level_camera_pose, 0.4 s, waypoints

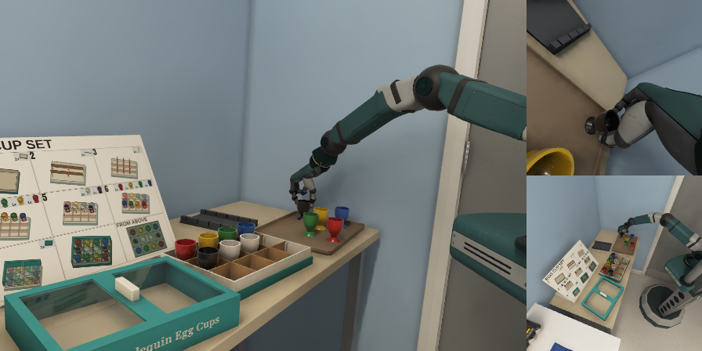R 148 293 1300, 16 97 18, -75 0 66, 25, tips 15 18 125, 15 73 126, 6 44 74. Base. Camera 354, 1 16 99, 100 -6 0
R537573575516597518425500566025t500500500i500500500m500500500 B500500500

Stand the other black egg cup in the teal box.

R537572575516597518425500566008t501513497i501487497m500500496
